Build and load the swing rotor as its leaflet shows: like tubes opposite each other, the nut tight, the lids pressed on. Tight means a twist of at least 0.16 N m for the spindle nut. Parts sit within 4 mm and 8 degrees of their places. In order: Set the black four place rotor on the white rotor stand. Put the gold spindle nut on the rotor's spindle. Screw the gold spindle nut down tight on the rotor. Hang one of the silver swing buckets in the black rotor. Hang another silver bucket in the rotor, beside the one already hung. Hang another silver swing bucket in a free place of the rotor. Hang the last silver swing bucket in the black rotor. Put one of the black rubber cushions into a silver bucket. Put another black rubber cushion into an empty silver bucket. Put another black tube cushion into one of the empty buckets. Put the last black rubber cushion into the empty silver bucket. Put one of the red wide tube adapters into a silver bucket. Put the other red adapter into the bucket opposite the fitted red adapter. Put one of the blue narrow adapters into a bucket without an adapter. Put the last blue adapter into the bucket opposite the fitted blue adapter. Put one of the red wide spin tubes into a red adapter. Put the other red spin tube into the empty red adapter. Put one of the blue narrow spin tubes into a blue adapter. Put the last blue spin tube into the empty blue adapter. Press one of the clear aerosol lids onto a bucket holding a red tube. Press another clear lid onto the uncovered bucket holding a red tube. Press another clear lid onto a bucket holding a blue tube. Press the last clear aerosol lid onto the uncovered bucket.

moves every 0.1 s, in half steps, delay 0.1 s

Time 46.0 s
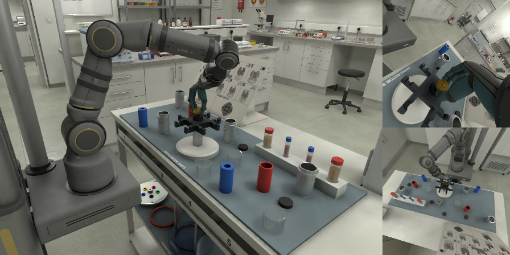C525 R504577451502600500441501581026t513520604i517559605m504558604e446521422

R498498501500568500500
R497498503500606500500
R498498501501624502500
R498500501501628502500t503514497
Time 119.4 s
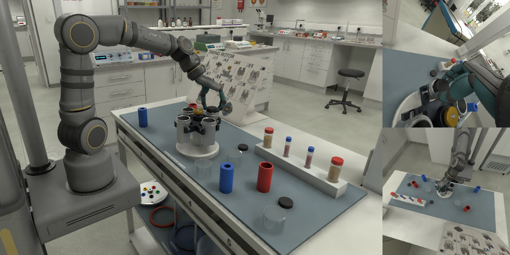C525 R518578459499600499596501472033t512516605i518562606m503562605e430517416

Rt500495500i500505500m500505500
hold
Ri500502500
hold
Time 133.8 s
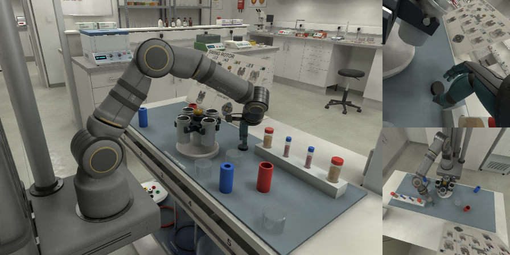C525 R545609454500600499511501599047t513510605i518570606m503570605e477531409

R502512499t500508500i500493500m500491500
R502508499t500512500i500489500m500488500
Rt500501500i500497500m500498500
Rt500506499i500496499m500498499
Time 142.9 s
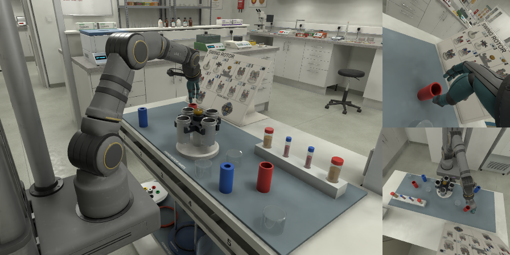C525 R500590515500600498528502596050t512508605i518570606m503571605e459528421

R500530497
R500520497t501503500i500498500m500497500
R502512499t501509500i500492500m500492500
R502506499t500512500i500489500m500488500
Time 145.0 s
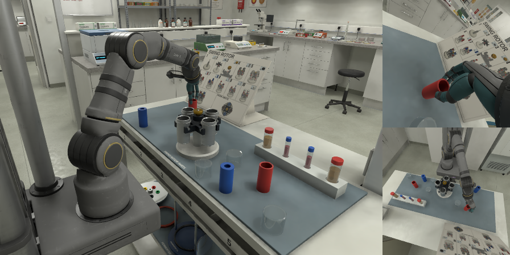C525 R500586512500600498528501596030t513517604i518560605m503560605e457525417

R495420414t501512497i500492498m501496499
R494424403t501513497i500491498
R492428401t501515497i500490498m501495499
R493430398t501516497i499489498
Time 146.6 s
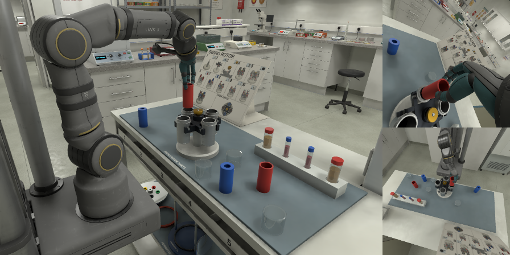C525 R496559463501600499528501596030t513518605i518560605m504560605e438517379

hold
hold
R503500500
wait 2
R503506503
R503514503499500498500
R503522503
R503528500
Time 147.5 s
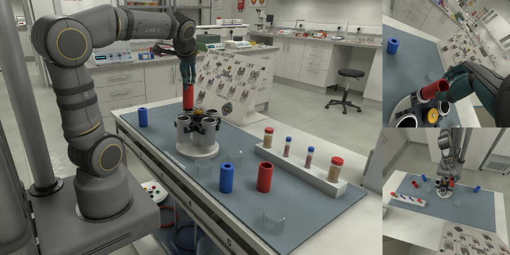C525 R496561463501600498528501596030t513518605i518560605m504560605e438517379

R503540500
R502552499
R502558499
R502556499
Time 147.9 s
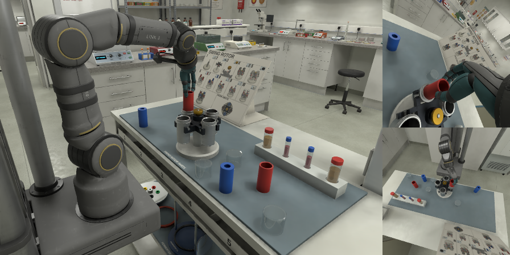C525 R496569463501600498528501596030t513518605i518560605m504560605e439517379

R501546502
R501532502t502512497i499492498m500496499
R503520500t501504500i500497500m500499500
R503512500t500499500i500501500m500501500
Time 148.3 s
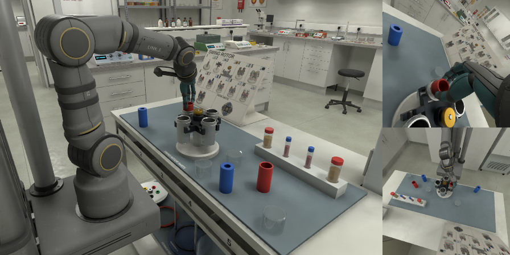C525 R496577463501600498528501596030t513518605i518560605m503560605e440517380

Ri500501500m500502500
R502502499t500499500i500502500m500502500
Rt500498500i500502500m500503500
Rt500495500i500506500m500505500
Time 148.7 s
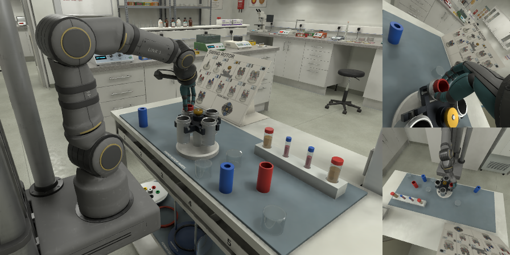C525 R496578463501600498528501596034t513515605i518562606m503562605e440517380

Rt500492500i500509500m500508500
hold
Rt500496500
hold
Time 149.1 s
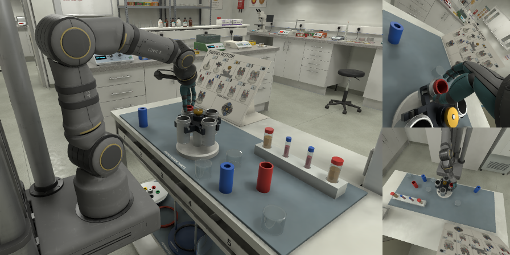C525 R496578463501600498528501596050t513508605i518571606m503570605e440517380

R503486497
R505466496
R521458478500504500500
R539464453500510500500
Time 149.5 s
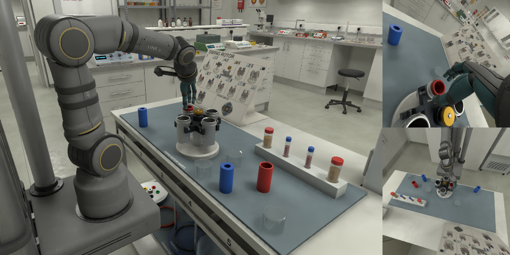C525 R497573462501600498529501596050t513508605i518571606m503571605e439517379

R560480428500514500500
R572492414500514500500e500502484
R577502407498514501500
R576508406498516501500
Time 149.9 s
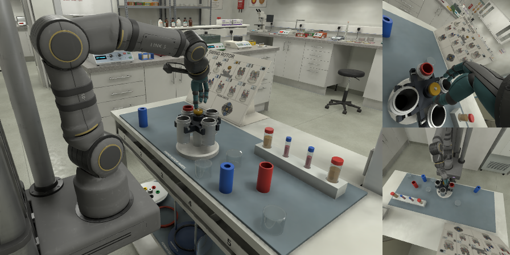C525 R510571447501600499537501593050t513508605i518571606m503571605e439517377

R576510406500516500500
R576508406500516500500
R577508407500516500500
R579510406498516501500
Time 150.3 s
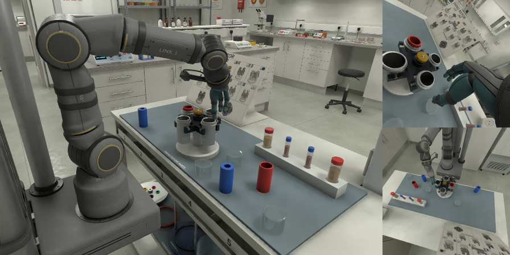C525 R524572430500600499547501588050t513508605i518571606m503571605e441517378

R576512406498516501500
R576512406500516500500
R574514410499516498500
R575520411499516498500
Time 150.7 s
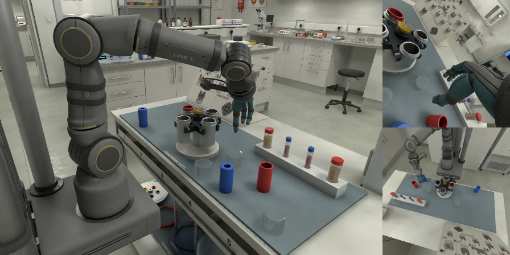C525 R538575412499600499555501583050t513508605i518571606m503571605e449517386

R567528421499516498500
R556534432500516500500
R539538453500514500500
R526540472500512500500
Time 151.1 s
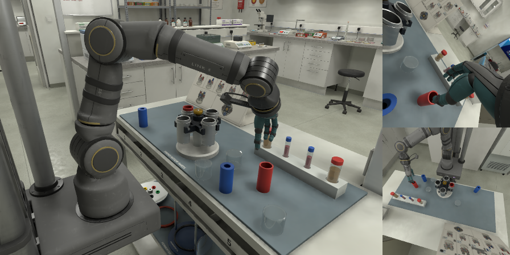C525 R549581399499600499563501577050t513508605i518571606m503571605e460519393

R513532487499508498500
hold
hold
hold
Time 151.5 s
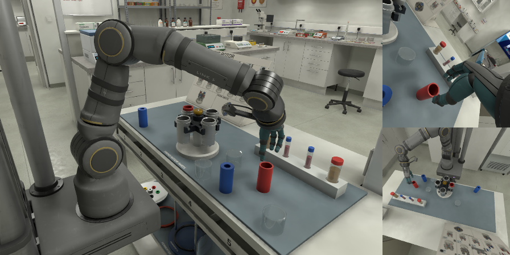C525 R550585397500600498566501575050t513508605i518571606m503571605e462520394

hold
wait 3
R500518503
R500536503
R500546503
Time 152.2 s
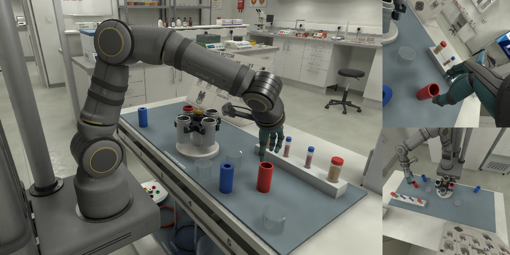C525 R550588398500600498566501575050t513508605i518571606m503571605e463520394

R500542500
R500532500
R502522499t500503500i500498500m500497500
R500512500t500508500i500493500m500491500
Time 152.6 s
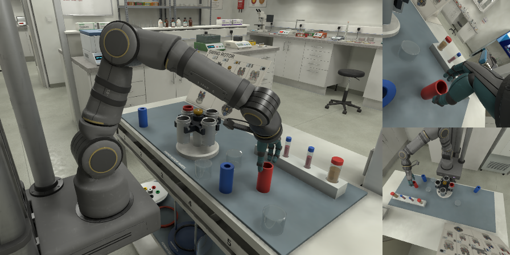C525 R550594397500600498566501575050t513508605i518571606m503570605e465521395

R500508500t500512500i500489500m500488500
Rt500511500i500488500m500488500
Rt500506500i500494500m500494500
Rt500501499m500499499
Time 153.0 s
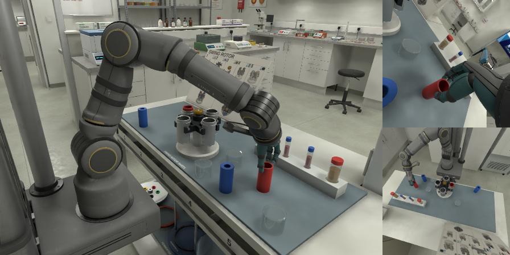C525 R550595398500600498566501575031t513516605i518560606m503560606e465521395

Rt500508498i499496498m500498498
Rt501515496i499492497m500496498
R500496500t501518496i499490497m500494498
R500476500
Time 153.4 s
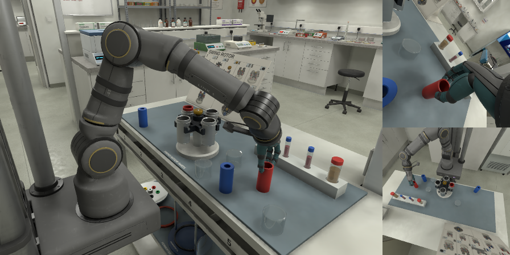C525 R550595397500600498566501575030t513518604i518560605m503560605e465521395

R498452501t501511498i500493499m501495499
R493424508
R487406518
R472400535
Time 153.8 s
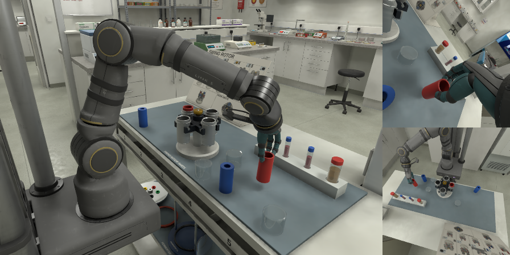C525 R549583399500600498566501575030t513517604i518560605m504560605e459519392

R457404552t500512498
R441418568501500502500t501514497i499491498m500494498
R433432579t501516496i499490498
R428446586m500493498
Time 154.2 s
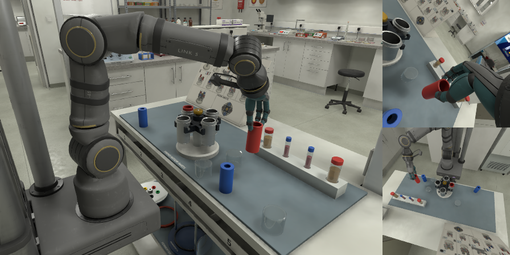C525 R539567411500600499566501575030t513517604i518559605m503560605e446517382

R423454590
R422458591
R422462588
R430472582
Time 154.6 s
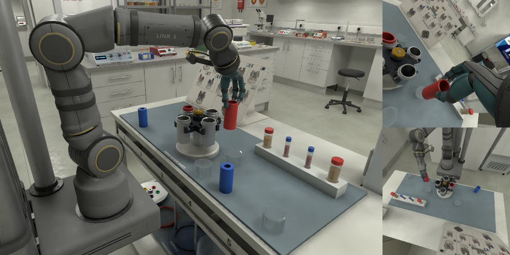C525 R524559427500600498566501575029t513518604i518559605m503560605e436518375

R440484572
R456502554
R470516537
R485516520
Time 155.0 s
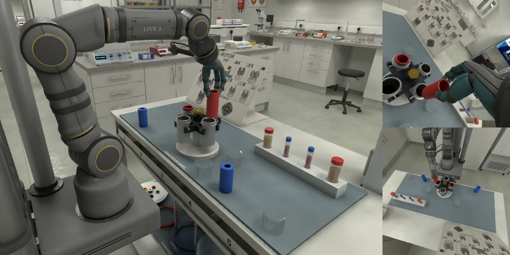C525 R514558438500600498566501575029t513518604i518559605m503560605e433518374

Rt500511498i500493499m500495499
hold
Ri500493498
hold
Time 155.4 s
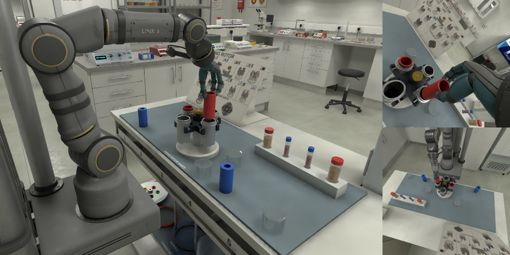C525 R513559439499600499566501575030t512517604i518559606m503560605e433518374

hold
hold
hold
R504500499
hold
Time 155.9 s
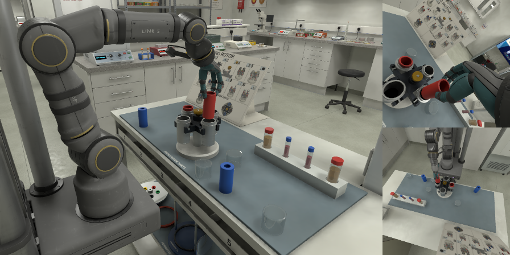C525 R514559439499600499566501575030t512517604i518559605m503560605e433518374

hold
hold
R498504501498500494500
R497512503495500491500
R497520503
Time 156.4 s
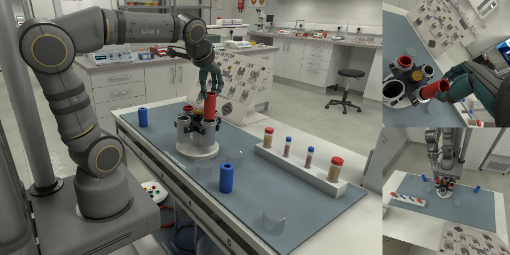C525 R513560439502600497566500575030t512517604i518559605m503560605e432519373

R500528503
R501540502
R503552500
R503558500
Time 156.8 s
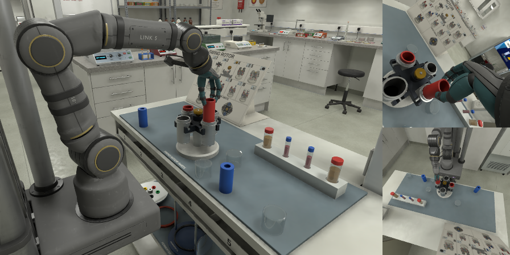C525 R513567440503600497566500575030t512517604i518559605m503560605e432519373

R502558499
R500546500
R500532500t501509498i500495499m500496498
R503520500t500503500i500498500m500499500
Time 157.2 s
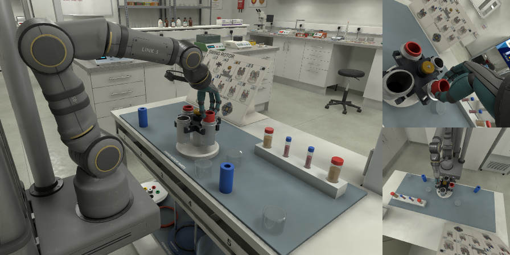C525 R513576440503600497566500575030t512517604i518559605m503560605e433518374

R503512500t500499500i500501500m500501500
R502506499t500499500i500501500m500502500
Rt500499500i500502500m500502500
Rt500498500i500503500m500503500
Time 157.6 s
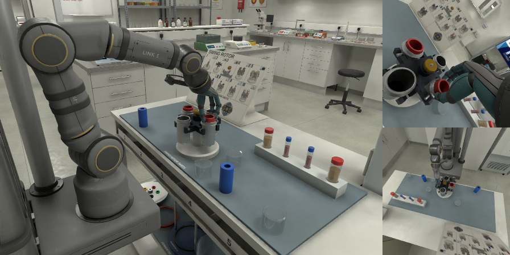C525 R513578440503600497566500575034t512515605i518561605m503562605e433518374

Rt500495500i500506500m500506500
Rt500493500i500508500m500508500
hold
Ri499504500
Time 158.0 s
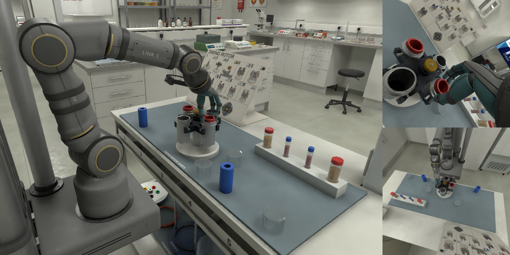C525 R513578440503600497566500575047t512509605i518568605m503569605e433518374

R503498500
R503482497m501501500
R505462491
R511462463
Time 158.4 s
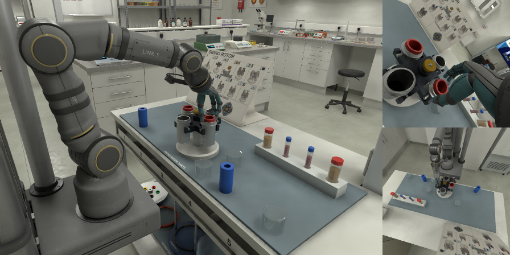C525 R513575439504600497566500575050t512508605i517570605m503571605e433519373

R519478428e490508472
R527498399501500502500e490512465
R533514384501500504500
R533524381
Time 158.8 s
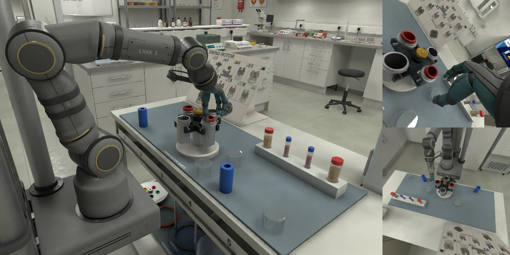C525 R518573423503600498566500575050t512508605i517570605m504571605e430520368

R531530382
R530534394500502503500
R526536407
R522536431500500503500
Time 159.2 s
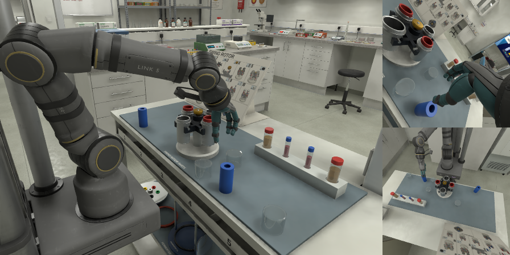C525 R523579402501600498566501575050t512508605i517570605m504571605e432521365

R514536453
R508526475
hold
R502504499
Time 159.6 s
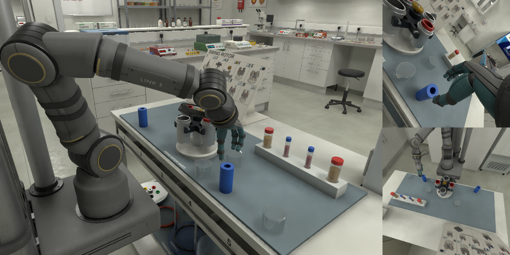C525 R524584396500600498566501575050t512508605i517570605m504571605e434521364

hold
hold
R501516502
R498534501501502502500
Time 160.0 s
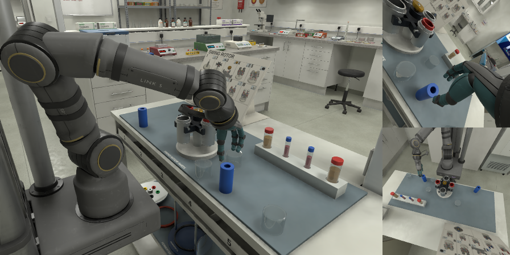C525 R524585396500600498566501575050t512508605i517570605m504571605e434521364

R498544501
R498542501
R501532502
R503522500t501503500i500497500m500497500
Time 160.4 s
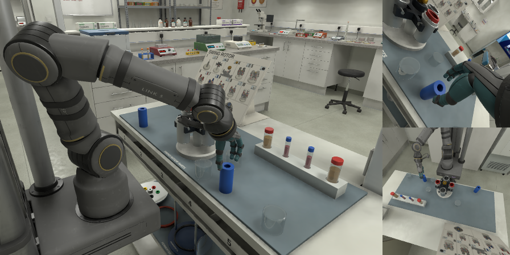C525 R524593396500600499567501575050t512508605i517570605m504571605e436521364

R503512500t501508500i500492500m500491500
R503508500t500512500i500488500m500488500
Rt500511500i500488500m500488500
Rt500506500i500495500m500494500
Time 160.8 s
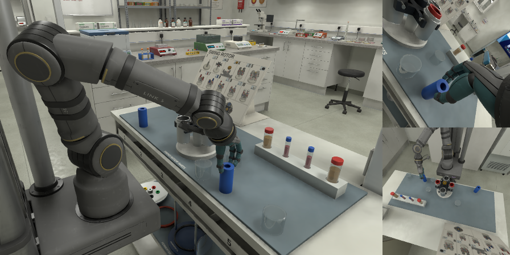C525 R524595396500600499567501575032t513516605i518560606m504560606e437521364

Rt500502499m500499499
Rt501509498i500495498m500498498
Rt501515496i500491497m500496498
R501496502t501517496i500490497m500495498
R501478502500498500500t501517496i499489497m500494498
R501454502500494500500
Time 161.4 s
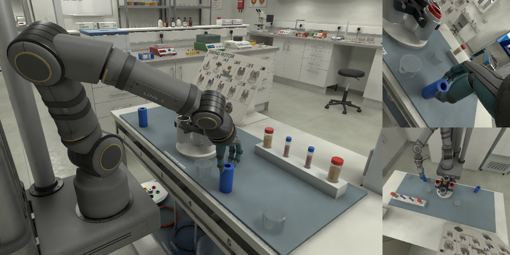C525 R524594396500600499566501575030t513517604i518559605m503560605e436521364

R501428502500488500500m500494499
R500410503500484500500i500489498
R500394513500480500500
R498390527500478500500
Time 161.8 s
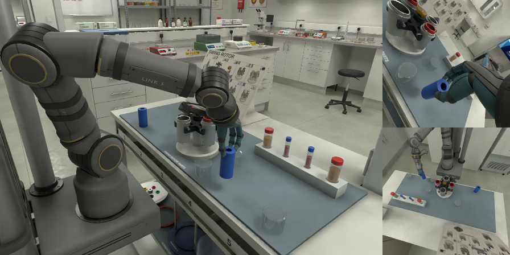C525 R524578397500600499559501581029t513517604i518559605m503560605e434521364

R497396551500478500500
R494408572500478500500
R493430593500478500500
R491450607501478502500
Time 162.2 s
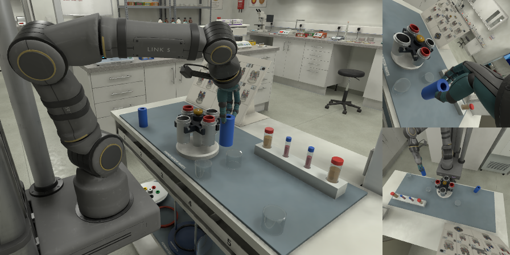C525 R522560409501600498547501588029t513517604i518559605m503560605e437520366

R491466617501478502500
R490474621500478500500
R488480620500478500500
R487482618500478500500
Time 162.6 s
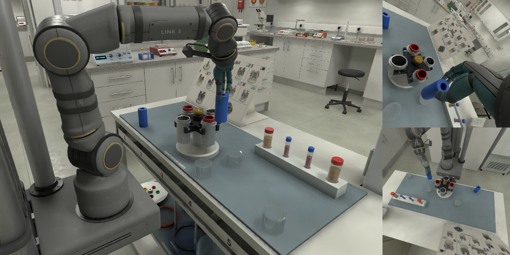C525 R520555431501600498534502594029t513517604i518559605m503560605e443518375

R487486618503478500500
R487492615503478500500
R492504602502478499500
R492518583500480500500
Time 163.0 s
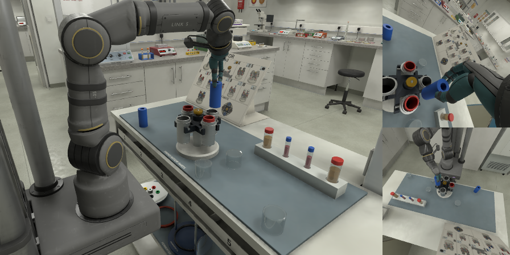C525 R518553452501600498520502598029t513517604i518559605m503560605e448517387

R495532555500482500500
R498538530501486502500
R500526510
R501512502502498499500
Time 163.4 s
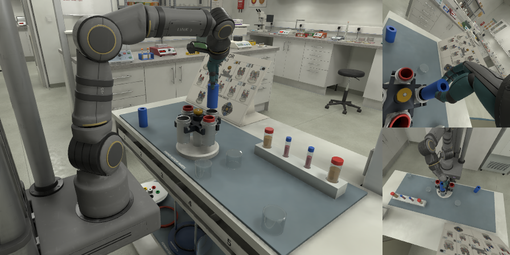C525 R517559460500600498511502599029t513517604i518559605m503560605e450517393

hold
hold
hold
R500502497503500500500
R499506496
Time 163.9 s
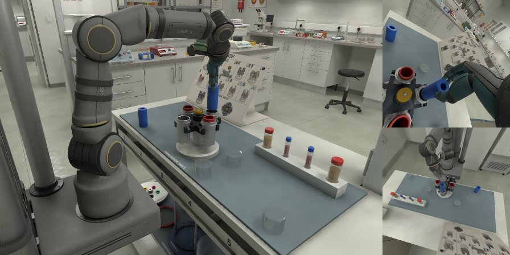C525 R517559460501600499511501599029t513517604i518559605m503560605e450517393

R499514496
R500524500
R500538500
R500550500
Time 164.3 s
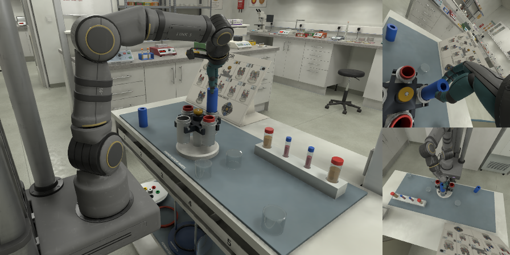C525 R516563460501600500511500599029t513517604i518559605m503560605e450517392

R502556499
R502556499
R502546499
R502534499t501512498i499491498m501495499
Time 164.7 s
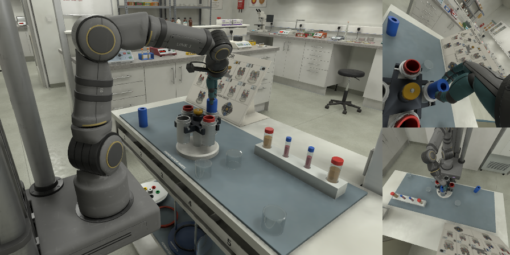C525 R516573460501600500511500599029t513517604i518559605m503560605e450517393

R503522500t500504499i500497499m500498499
R503514500t500499500i500501500m500501500
Rt500499500i500502500
Rt500499500i500502500m500502500
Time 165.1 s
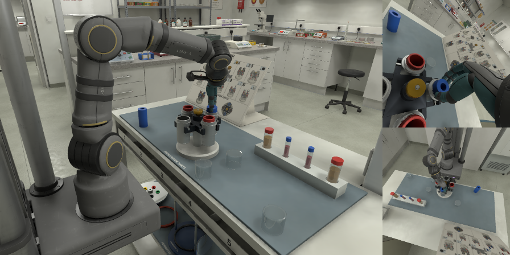C525 R516577460501600500511500599032t513516604i518560605m503560606e451517394

Rt500498500i500502500m500503500
Rt500495500i500506500m500507500
Rt500492500i500509500m500509500
Rt500494500
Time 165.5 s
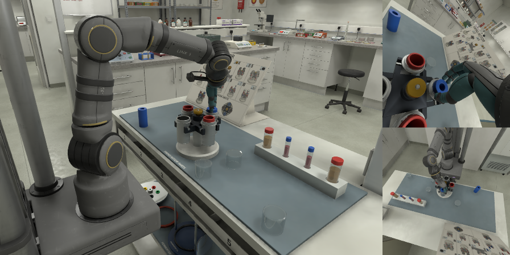C525 R516577460501600500511500599040t512512604i518565606m503566606e451517394

Rt500497500i499504500
hold
R498484501
R494462502
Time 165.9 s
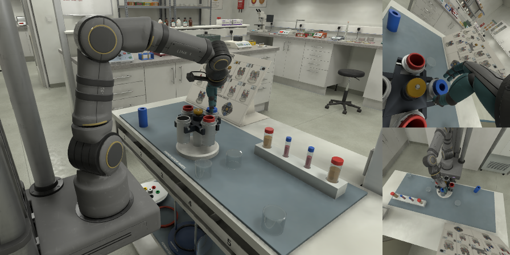C525 R516577460501600500511500599050t512508604i518570606m503571606e450517393

R471456518
R442468536500498500500
R415484553500496500500
R402496560500496500500
